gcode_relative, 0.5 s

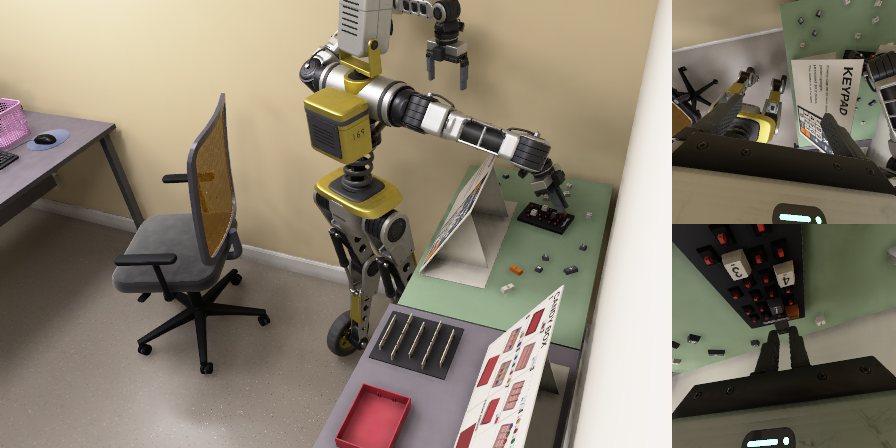R 365 -487 60, 8 -54 -84, 99 15 0, 15. L 260 -131 422, 0 0 -100, 0 -100 0, 110. Base. Camera -1010 -1199 1197, 47 64 -61, 74 -66 -12

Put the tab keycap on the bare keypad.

T1 G91 G1 X-1.3 Y0.1 Z-8.0 A0.0 B0.0 C0.0 S12.0
